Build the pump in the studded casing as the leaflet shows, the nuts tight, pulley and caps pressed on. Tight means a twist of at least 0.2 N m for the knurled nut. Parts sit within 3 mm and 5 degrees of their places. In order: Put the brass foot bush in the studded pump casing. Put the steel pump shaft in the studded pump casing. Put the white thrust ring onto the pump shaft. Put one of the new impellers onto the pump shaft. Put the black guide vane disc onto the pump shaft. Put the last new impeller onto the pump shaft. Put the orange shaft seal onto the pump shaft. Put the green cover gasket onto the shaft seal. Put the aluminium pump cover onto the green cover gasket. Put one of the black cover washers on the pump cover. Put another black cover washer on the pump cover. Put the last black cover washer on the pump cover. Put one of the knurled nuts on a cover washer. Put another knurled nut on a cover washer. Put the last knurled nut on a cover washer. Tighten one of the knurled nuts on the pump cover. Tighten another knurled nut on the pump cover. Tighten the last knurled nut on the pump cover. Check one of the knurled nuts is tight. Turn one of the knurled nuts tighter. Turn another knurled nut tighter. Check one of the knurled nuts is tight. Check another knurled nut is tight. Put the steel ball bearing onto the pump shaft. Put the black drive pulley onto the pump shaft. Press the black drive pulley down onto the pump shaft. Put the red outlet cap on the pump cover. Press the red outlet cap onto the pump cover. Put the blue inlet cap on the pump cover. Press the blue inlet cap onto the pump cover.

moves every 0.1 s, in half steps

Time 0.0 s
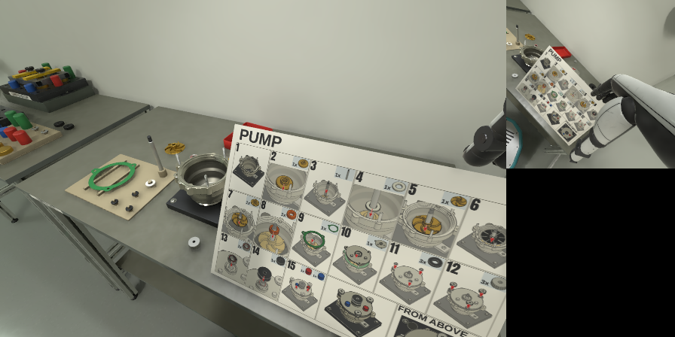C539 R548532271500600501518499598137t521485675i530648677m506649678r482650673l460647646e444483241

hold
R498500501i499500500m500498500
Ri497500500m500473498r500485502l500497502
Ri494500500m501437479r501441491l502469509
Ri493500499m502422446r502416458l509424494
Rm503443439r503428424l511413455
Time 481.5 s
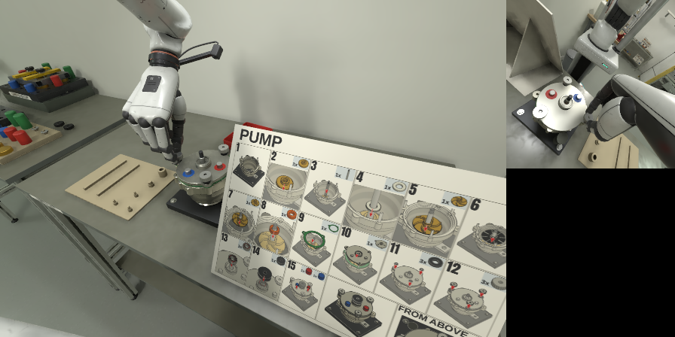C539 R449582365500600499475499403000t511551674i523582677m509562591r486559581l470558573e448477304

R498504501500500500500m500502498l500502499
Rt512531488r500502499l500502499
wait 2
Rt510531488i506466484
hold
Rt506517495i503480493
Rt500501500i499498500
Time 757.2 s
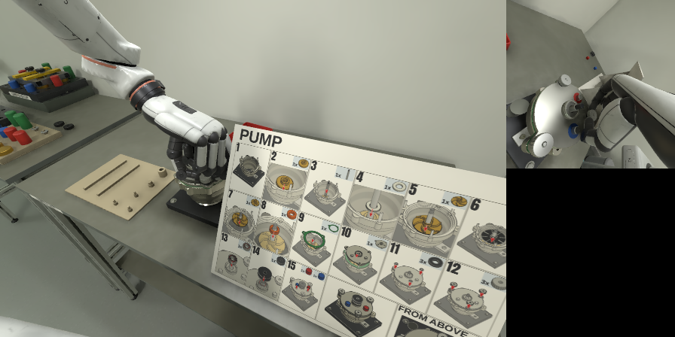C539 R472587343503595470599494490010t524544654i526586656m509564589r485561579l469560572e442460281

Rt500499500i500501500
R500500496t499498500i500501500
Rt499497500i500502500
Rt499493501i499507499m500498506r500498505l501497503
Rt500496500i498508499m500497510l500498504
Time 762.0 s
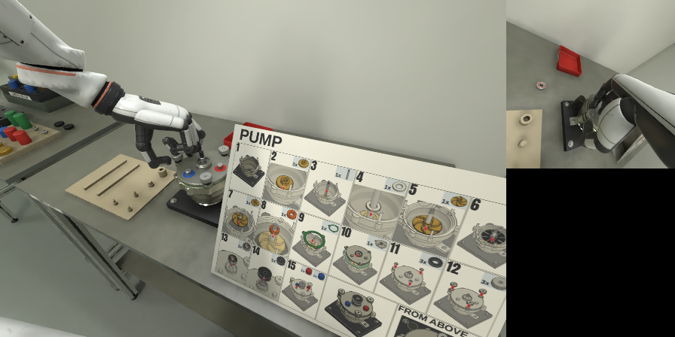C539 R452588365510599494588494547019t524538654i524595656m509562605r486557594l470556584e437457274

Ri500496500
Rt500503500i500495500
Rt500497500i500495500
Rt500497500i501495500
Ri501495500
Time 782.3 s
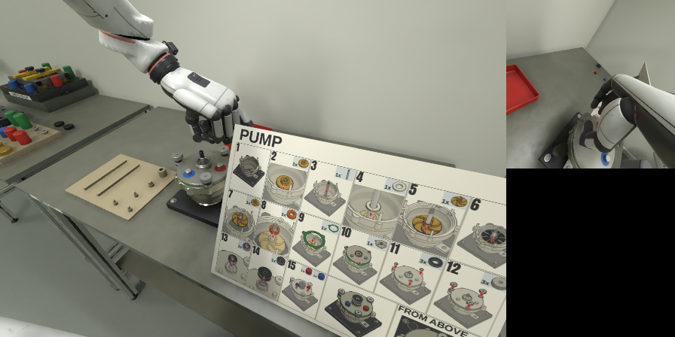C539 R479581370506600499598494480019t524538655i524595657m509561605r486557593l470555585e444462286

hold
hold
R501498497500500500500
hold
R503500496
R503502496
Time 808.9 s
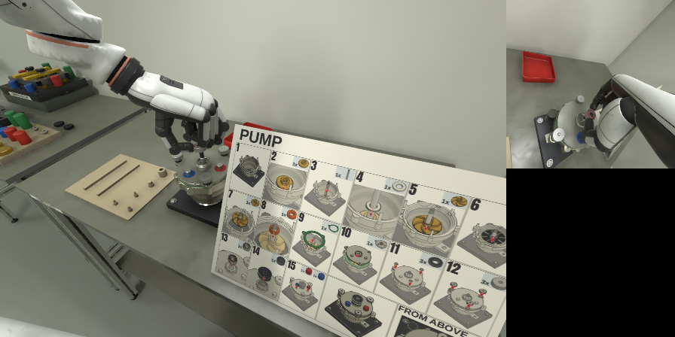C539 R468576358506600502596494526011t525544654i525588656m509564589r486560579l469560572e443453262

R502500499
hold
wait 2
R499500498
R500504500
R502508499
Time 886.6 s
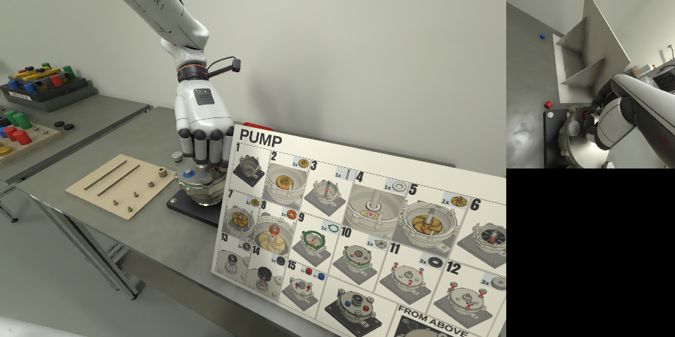C539 R476586355491599488543493410000t525551654i526578656m509564590r486561580l468559573e452474301

Rm500500502l502499502
Rr499499501
Rm500499502r499499501
Rl501500501
Rr500500501
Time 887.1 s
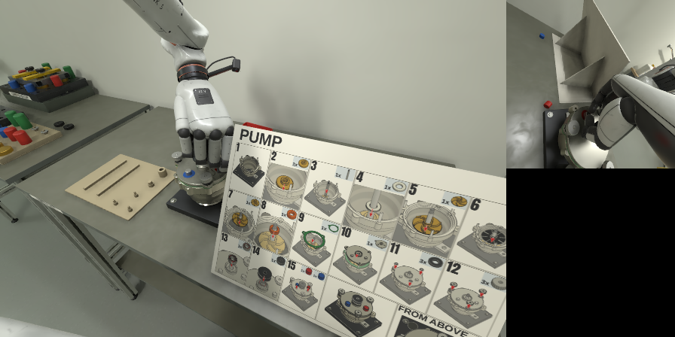C539 R475586355490599488543493410000t525551654i526578656m510563593r486560582l468558575e452474301

R504504498t499503500m499500501
hold
hold
Rt500503499i501497499
hold
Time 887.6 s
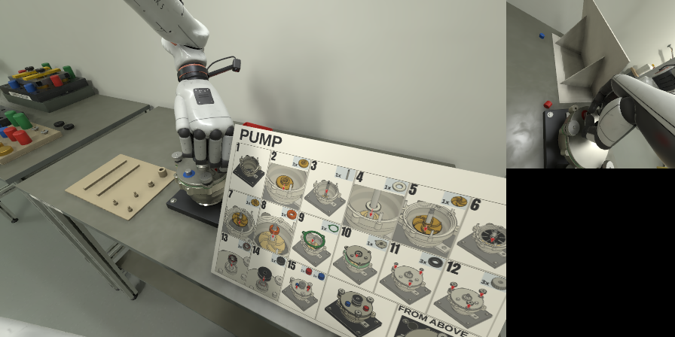C539 R475586355490599488542493410000t525551654i527578656m509563594r486560583l468558575e452474301

Ri500497499
hold
hold
hold
hold
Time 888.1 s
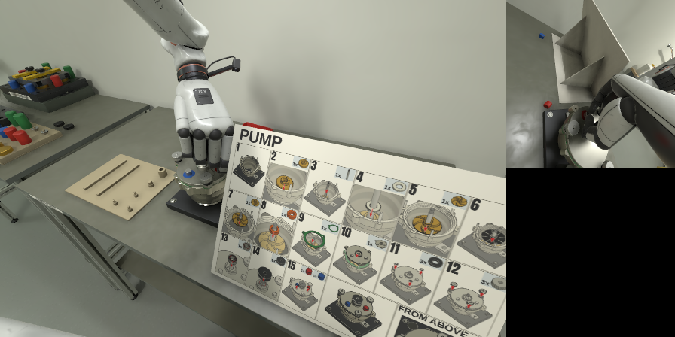C539 R475586355490599488542493410000t525551654i526578656m509563594r486560583l468558575e452474301

hold
hold
hold
hold
hold
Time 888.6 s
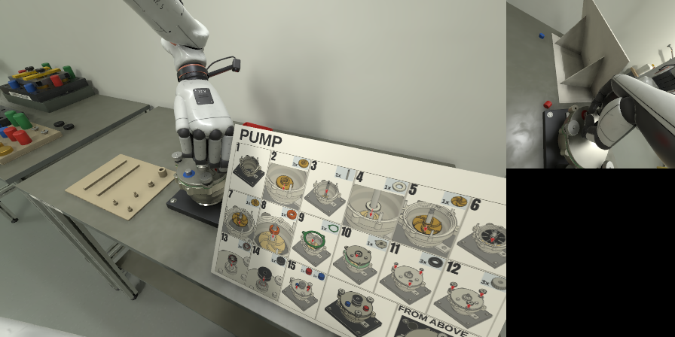C539 R475586355490599488542493410000t525551654i526578656m509563594r486560583l468558575e452474301

hold
hold
hold
hold
hold
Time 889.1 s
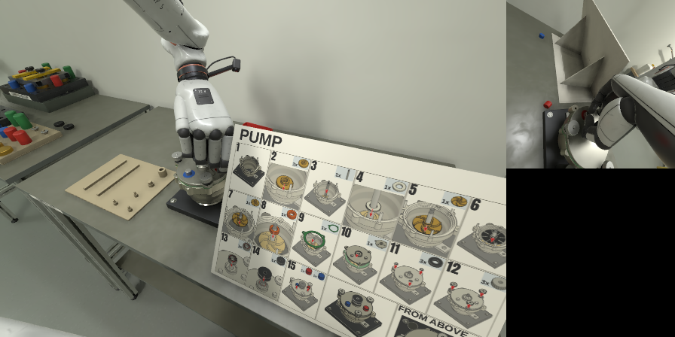C539 R475586355490599488542493410000t525551654i526578656m509563594r486560583l468558575e452474301

hold
hold
hold
hold
hold
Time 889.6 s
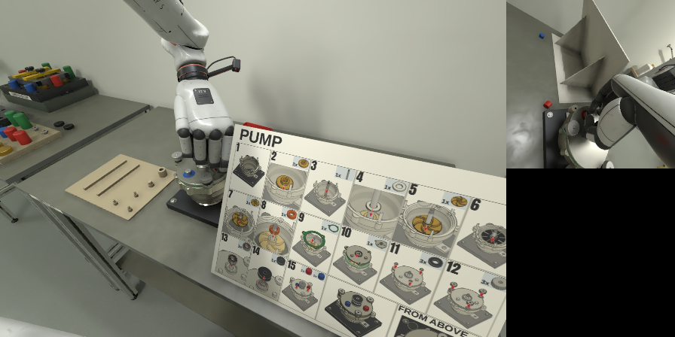C539 R475586355490599488542493410000t525551654i526578656m509563594r486560583l468558575e452474301

hold
hold
hold
hold
hold
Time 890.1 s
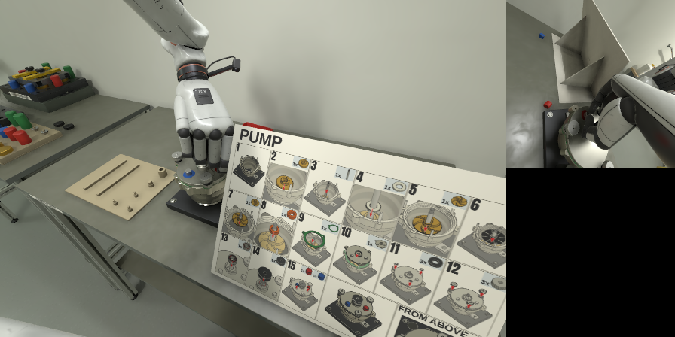C539 R475586355490599488542493410000t525551654i526578656m509563594r486560583l468558575e452474301

hold
hold
hold
hold
hold
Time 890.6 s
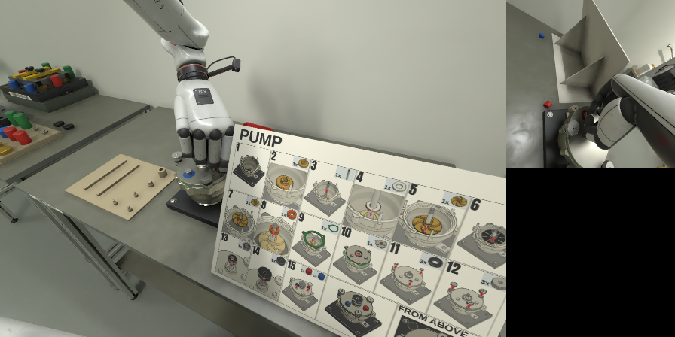C539 R475586355490599488542493410000t525551654i526578656m509563594r486560583l468558575e452474301

hold
hold
hold
hold
hold
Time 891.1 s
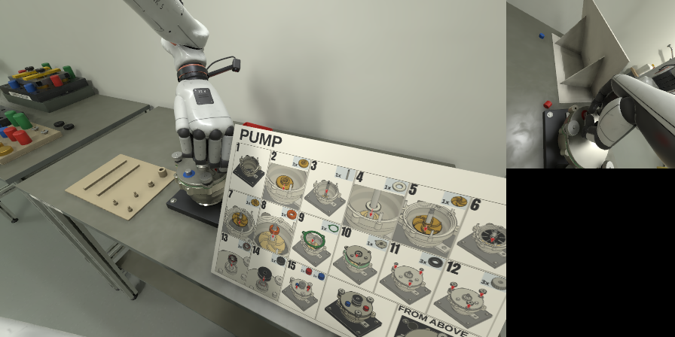C539 R475586355490599488542493410000t525551654i526578656m509563594r486560583l468558575e452474301

hold
hold
hold
hold
hold
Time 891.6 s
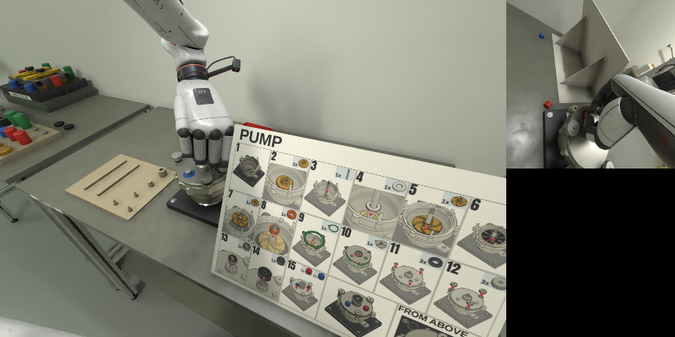C539 R475586355490599488542493410000t525551654i526578656m509563594r486560583l468558575e452474301

hold
hold
hold
hold
hold
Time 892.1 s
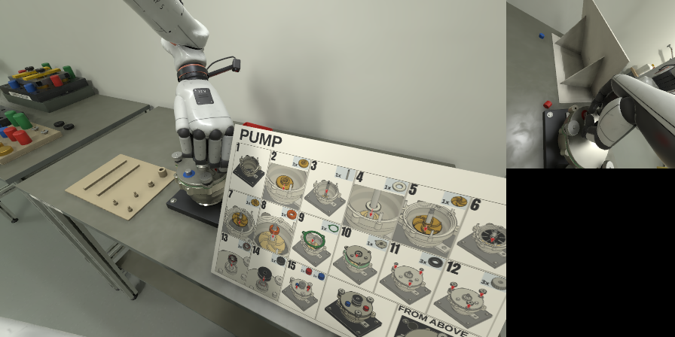C539 R475586355490599488542493410000t525551654i526578656m509563594r486560583l468558575e452474301

hold
hold
hold
hold
hold
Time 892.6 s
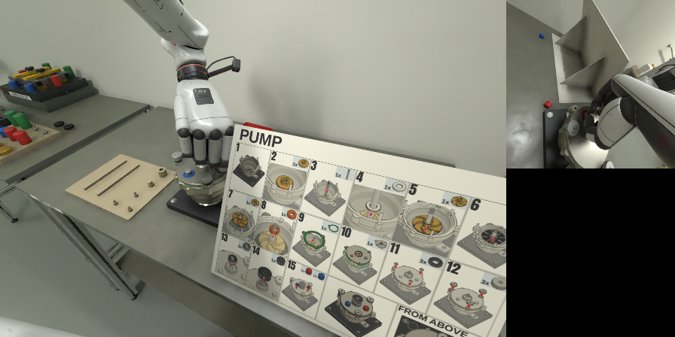C539 R475586355490599488542493410000t525551654i526578656m509563594r486560583l468558575e452474301

hold
hold
hold
hold
hold
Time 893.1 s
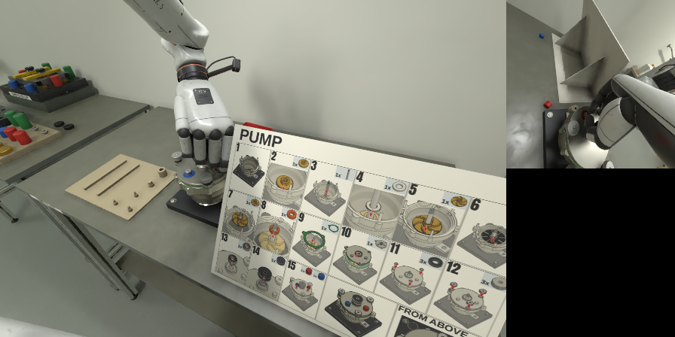C539 R475586355490599488542493410000t525551654i526578656m509563594r486560583l468558575e452474301

hold
hold
hold
hold
hold
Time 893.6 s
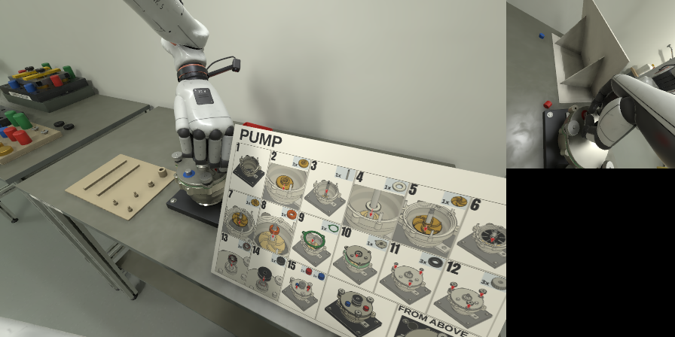C539 R475586355490599488542493410000t525551654i526578656m509563594r486560583l468558575e452474301

hold
hold
hold
hold
hold
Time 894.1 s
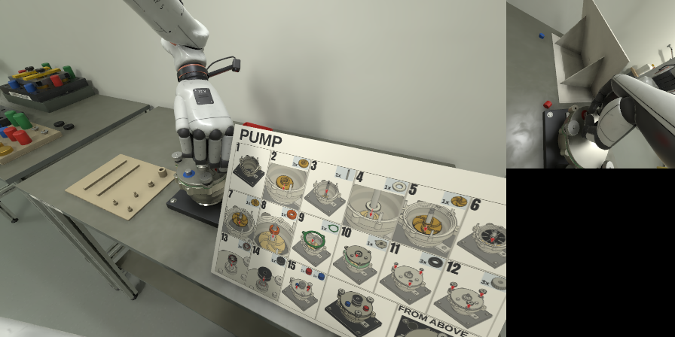C539 R475586355490599488542493410000t525551654i526578656m509563594r486560583l468558575e452474301

hold
hold
hold
hold
hold
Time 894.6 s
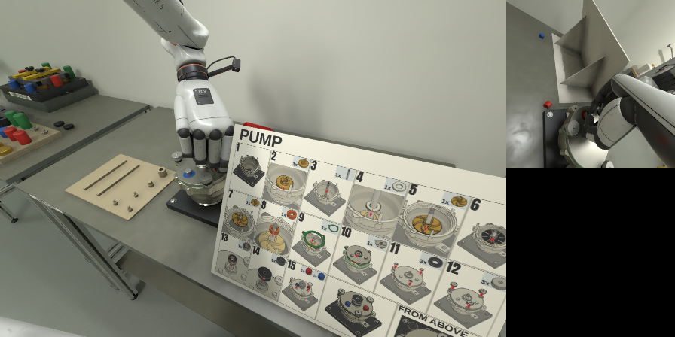C539 R475586355490599488542493410000t525551654i526578656m509563594r486560583l468558575e452474301

hold
hold
hold
hold
hold
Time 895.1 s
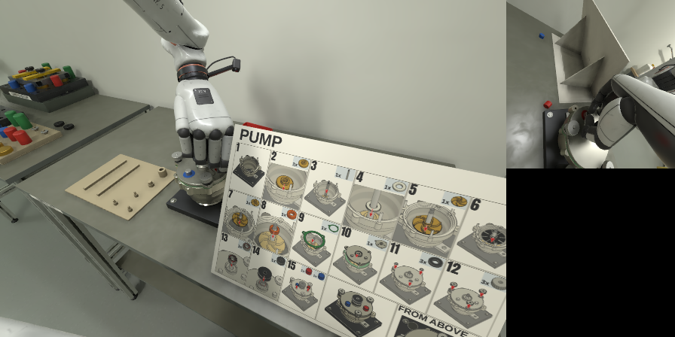C539 R475586355490599488542493410000t525551654i526578656m509563594r486560583l468558575e452474301

hold
hold
hold
hold
hold
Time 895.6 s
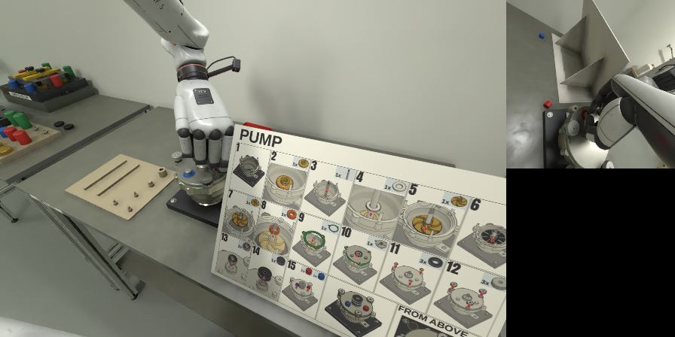C539 R475586355490599488542493410000t525551654i526578656m509563594r486560583l468558575e452474301

hold
hold
hold
hold
hold
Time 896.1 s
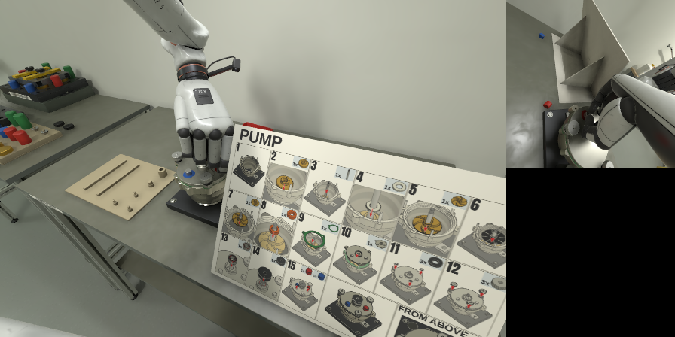C539 R475586355490599488542493410000t525551654i526578656m509563594r486560583l468558575e452474301

hold
hold
hold
hold
hold
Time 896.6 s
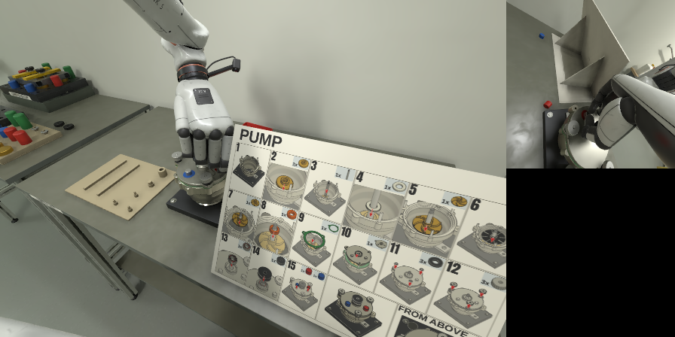C539 R475586355490599488542493410000t525551654i526578656m509563594r486560583l468558575e452474301

hold
hold
hold
hold
hold
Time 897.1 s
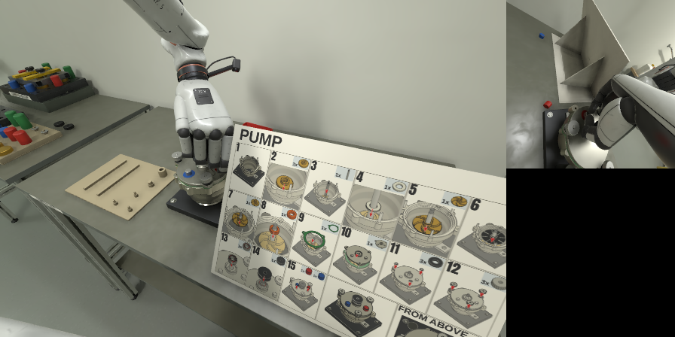C539 R475586355490599488542493410000t525551654i526578656m509563594r486560583l468558575e452474301

hold
hold
hold
hold
hold
